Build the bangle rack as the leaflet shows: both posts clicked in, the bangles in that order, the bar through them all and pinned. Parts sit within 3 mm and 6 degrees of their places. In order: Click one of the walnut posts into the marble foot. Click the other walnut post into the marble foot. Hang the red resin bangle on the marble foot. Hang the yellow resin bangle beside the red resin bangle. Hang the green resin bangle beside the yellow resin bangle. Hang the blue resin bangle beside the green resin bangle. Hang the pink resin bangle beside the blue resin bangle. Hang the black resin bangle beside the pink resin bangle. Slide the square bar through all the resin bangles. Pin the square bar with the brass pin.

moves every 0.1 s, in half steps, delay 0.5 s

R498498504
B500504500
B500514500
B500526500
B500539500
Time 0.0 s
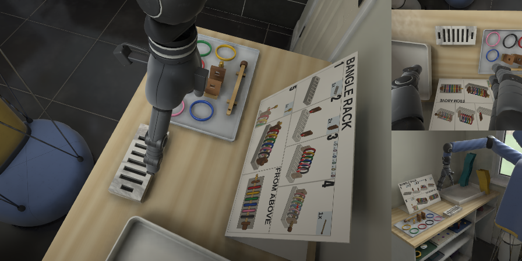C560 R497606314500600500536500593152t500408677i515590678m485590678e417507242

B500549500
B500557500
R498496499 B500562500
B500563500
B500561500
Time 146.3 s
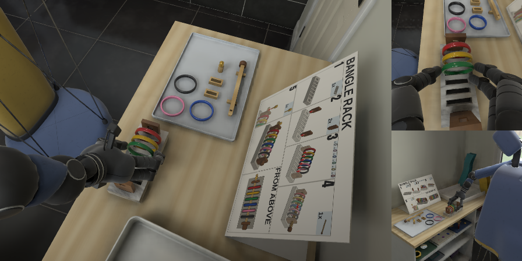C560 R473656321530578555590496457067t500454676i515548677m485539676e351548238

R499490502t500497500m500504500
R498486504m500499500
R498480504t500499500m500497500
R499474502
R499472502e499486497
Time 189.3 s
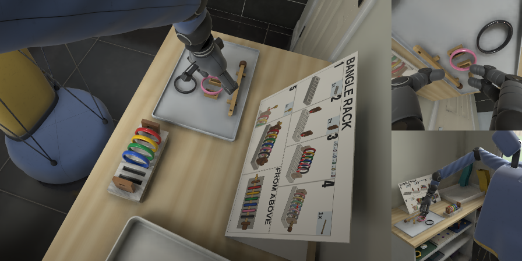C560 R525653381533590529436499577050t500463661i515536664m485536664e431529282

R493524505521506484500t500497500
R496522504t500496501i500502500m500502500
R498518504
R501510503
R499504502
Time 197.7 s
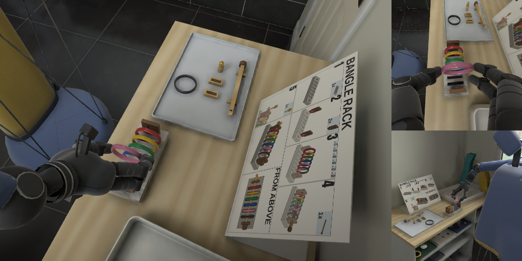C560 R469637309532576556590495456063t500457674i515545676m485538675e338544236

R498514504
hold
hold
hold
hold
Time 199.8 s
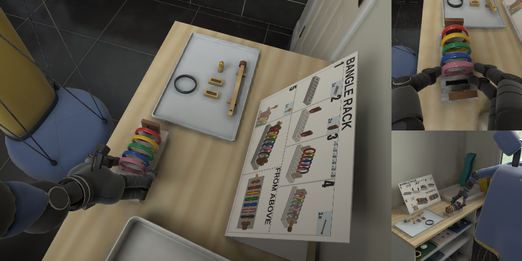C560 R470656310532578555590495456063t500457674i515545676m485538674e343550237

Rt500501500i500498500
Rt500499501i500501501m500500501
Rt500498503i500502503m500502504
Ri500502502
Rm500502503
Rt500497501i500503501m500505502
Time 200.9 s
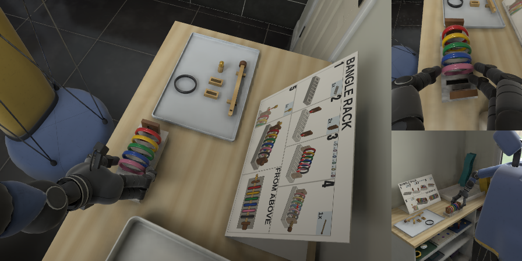C560 R469656310532578554589494456067t500454677i515548678m485538677e342550237

Rt500498500i500501500m500498500
Rm500495500
R497494501m500496500
R497492501m500497500
R499488502
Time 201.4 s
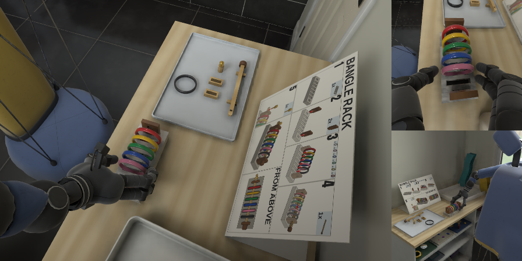C560 R470656310531578554589495456085t500447677i515552678m485557678e342550237

R499482502
R499474502
R498470504
R498472504
R499478502
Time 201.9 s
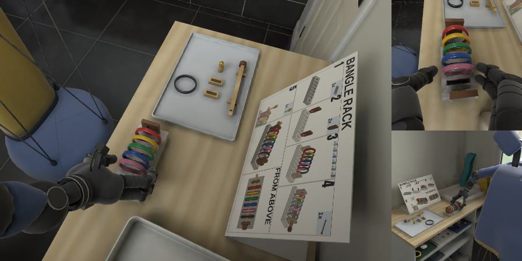C560 R469656310531578555590495456086t500445677i515553678m485555678e342550237

R501486503
R501492503
hold
hold
hold
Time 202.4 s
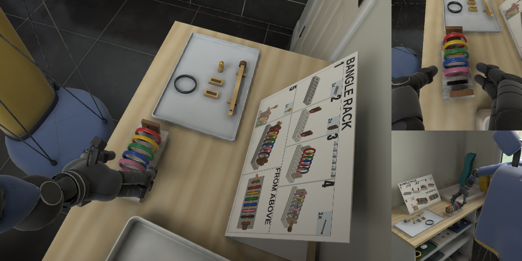C560 R469650310531578554589495456086t500445677i515553678m485554678e341549237

R499490502
R499480502
R496466503
R498452504i500499500
R504444511496492498500t500501500i500500501m500499500e506476501
R509444522495482497500t500503500i500498500m500497500
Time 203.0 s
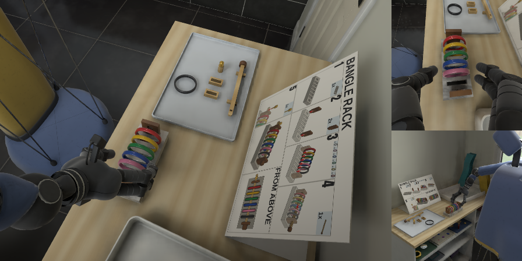C560 R470649310531578555590495456086t500445677i515553678m485554678e341548237

R515460532494472495500i500497500m500498500
R519480534490468493500t500503500m500497500
R519494538491464491500
R519500538491464491500t500505500i500496500m500496500
R517504538489464490500t500501500i500499500m500499500e565484513
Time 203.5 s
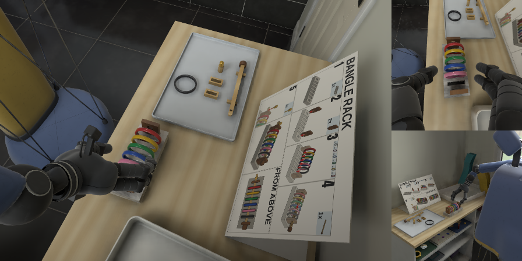C560 R470639310531578554590494457086t500445677i515552678m485553678e340545236

R518502540489464490500t500504500i500497500m500497500
R518500540490464493500t500503497i500497498m500497499
R516504539490464493500t500502500i500498500m500498500
R517500538489466490500t500505500i500496500m500496500
R516502539489464490500t500505493i500495493m500494493
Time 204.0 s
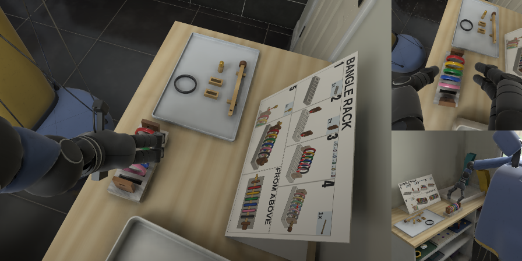C560 R474635319520580556598485486078t500449677i515549678m485550678e354541238

R518500540489464490500t500504493e567478527
R518502540489466490500t500502493i500497493m500497493
R519500538490466493500t500502496i500502500m500502500
R519500538490464493500t500502500i500499500m500499500
R518502540489464490500t500499500i500497495m500497495
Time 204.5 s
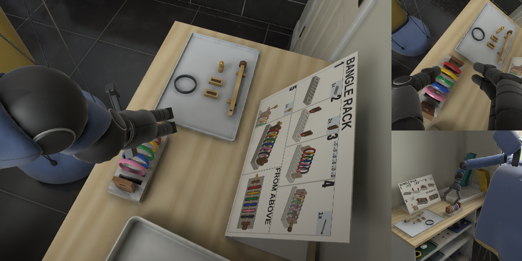C560 R479636329509584553595477520070t500454676i515546677m485547678e372537243

R518502540489466490500t500502494i500495492m500495492e561476535
R518500540489466490500i500497493m500497493
R520500541489464490500t500503494i500497494m500497493
R516502539488464492500i500497496m500497495
R517502538490466493500t500501498i500496498m500496497
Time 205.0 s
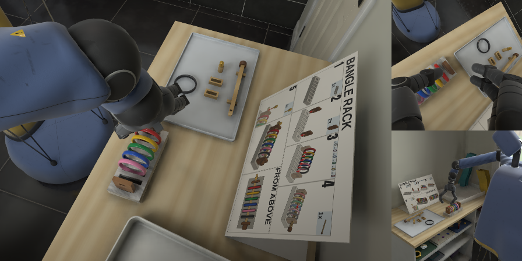C560 R484637338499588547581473552059t500460667i515541671m485542672e390531251

R519500538491464491500t500502498m500497500e555476546
R519500538489464490500t500503498i500496500m500496500
R519500538489466490500t500504499
R519502538489466490500t500504500i500496500m500496500
R514504538489464490500
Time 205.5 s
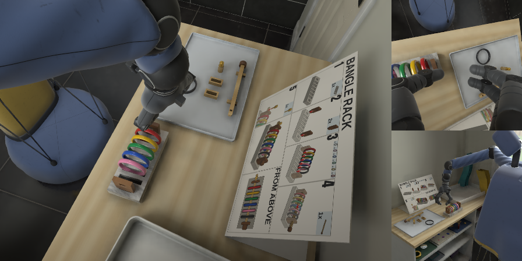C560 R489639347494592538559473576050t500463661i515535661m485535662e406525261

R514502538489464490500t500506500i500496500m500495500e546478550
R518502540489464490500
R518502540491466491500i500496500m500496500
R518502540491466491500t500503500
R516500539489466490500t500503500i500496500m500496500e538478553
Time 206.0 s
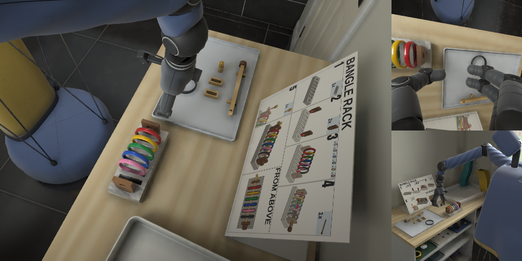C560 R494640358490596526526477594040t500467659i515529660m485530660e420519274

R516502539489464490500t500503500m500497500
R516504539489464490500t500504500i500496500m500496500
R516506539491464491500t500504500
R516512539492466489500t500504500i500497500m500497500
R512528533491470491500t500499500i500499500m500499500e530502547
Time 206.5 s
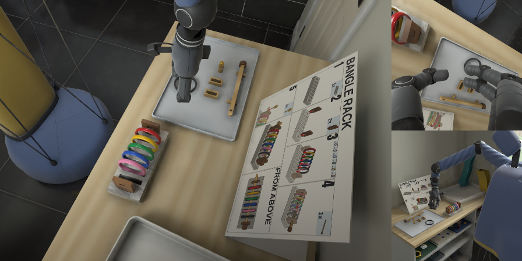C560 R499641367491599515492485599029t500473659i515524660m485524660e432513287

R509542527493476492500t500501498i500498499m500498499
R507550517496486496500t500502500i500499500m500499500
R504552506t500502500
R499548502t500503499i500498499m500498499e511534505
R496542503t500501500i500499500m500499500
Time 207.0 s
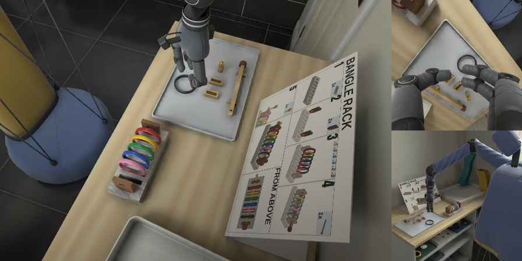C560 R504644377497600504459495591019t500478659i515520660m485520660e441509301

R497528505m500500501
R498516504i500501501m500501501
R499506502
hold
hold
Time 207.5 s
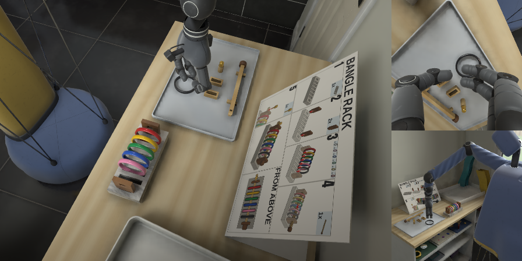C560 R506656380499600500449500586016t500480658i515518660m485518660e447515308

hold
R497500501
R496502503
R496508503
R497514501
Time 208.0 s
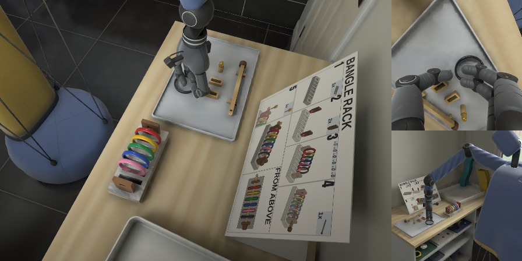C560 R506662380500600500449500586015t500481658i515518660m485518660e448518308

R499516502
R499514502
R498512504
R496510503
R499506502
R499502502
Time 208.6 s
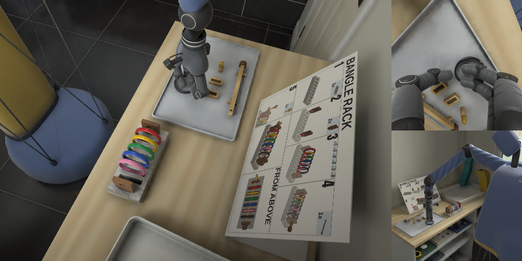C560 R506663380500600500449500586015t500481658i515518660m485518660e448520308

hold
hold
hold
Rt500505500i500495500m500495500
hold
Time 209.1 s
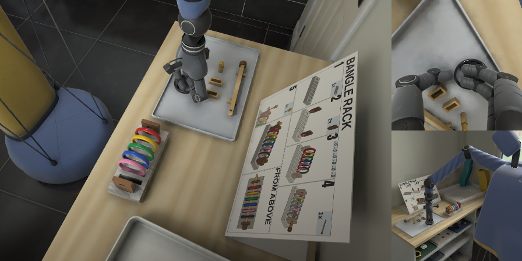C560 R506668380500600500449500586015t500481658i515518660m485518660e449522308

Ri500495500m500495500
Rt500499500i500499500m500499500
Rt500501499i500499499m500499499
Rt500502498i500498498m500498498
hold
Rt500503499m500498499
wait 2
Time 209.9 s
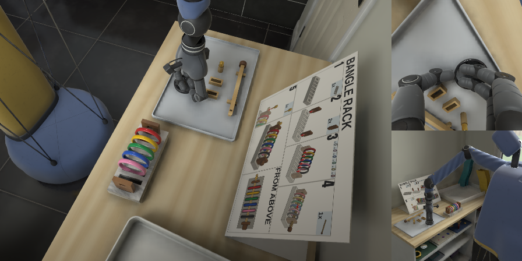C560 R505668380500600500449500586008t500484659i515515661m485515661e449522308

R499496502
R499494502
R498490504
R498488504
R499486502
R499484502
R499480502e497486501
R499480502
R498482504
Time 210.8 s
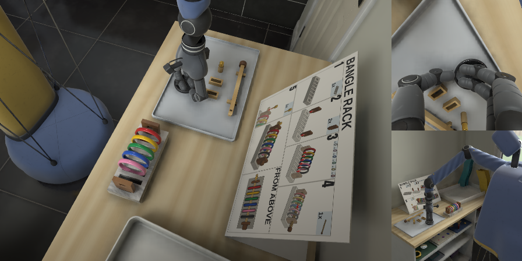C560 R506667380500600500449500586008t500484658i515515660m485514660e449522308

R498484504
R499490502
hold
hold
hold
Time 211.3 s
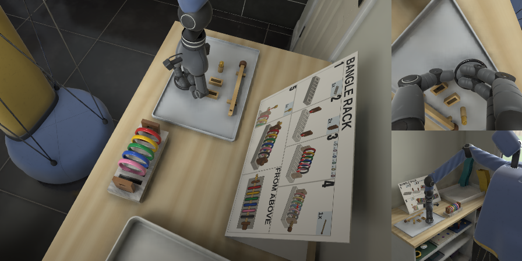C560 R506663380500600500449500586008t500484658i515515660m485514660e448519308

R505496503
R513492502
R527486500500498500500
R539484497501496498500
R552488499500490500500
R561494499498482499500e520498537
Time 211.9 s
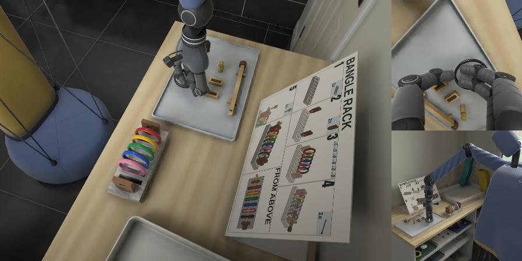C560 R506661380500600500449500586008t500484658i515515660m485514660e448518308

R566498502498478499500
R563502500499480497500
R540514500501486498500
R519522498
R505522503
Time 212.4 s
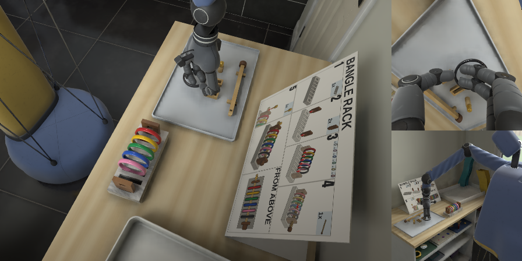C560 R513659380500600501447500585008t500484658i515515660m485514660e449517311

R500516504
R498510504498500499500
R499506502
hold
hold
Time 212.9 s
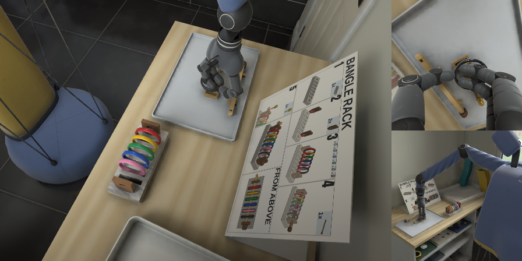C560 R527662379500600501434500575008t500484658i515515660m485514660e454519319

Rt500502499i500498500
Rt500501500i500499500m500499500
Rt500499500i500501500m500501500
Rt500497500i500502500m500502500
Rt500497500i500503500m500503500
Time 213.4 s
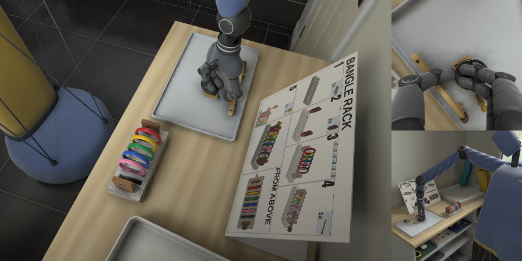C560 R527665379500600500434500575008t500484658i515515659m485514660e455521320

Ri500503500
Rm500502500
Rt500499500i500503501
Ri500503501
R496496503
R496494503i500503501
R499492502i500502501
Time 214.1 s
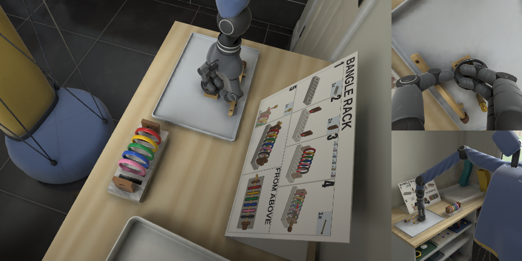C560 R528665379500600500434500575012t500482658i515516659m485517660e455521320

R499488502t500499500i500500501m500501500
R499484502
R497478501501500498500t500495500i500503500m500505500e497488496
R494472504509500491500t500493501i500506500m500507500
R491466504515500483500t500496501i500503500m500504500
R489468504521500477500t500490500i500510500m500510500
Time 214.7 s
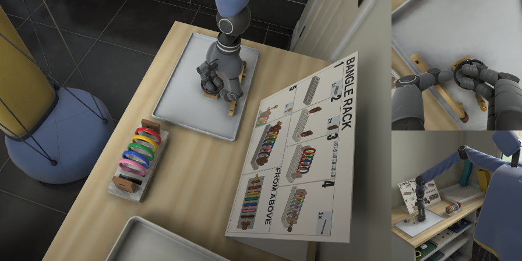C560 R527664379500600500434500575016t500481658i515519659m485518660e454521320

R489470508525500472500t500497500i500503500m500503500
R489476508528500471500t500490500i500510500m500510500
R488480510530500472500t500499500i500502500m500502500e433534397
R489488508530504472500t500493503i500510505m500509505
R489494508531506473500t500495504i500506504m500506504
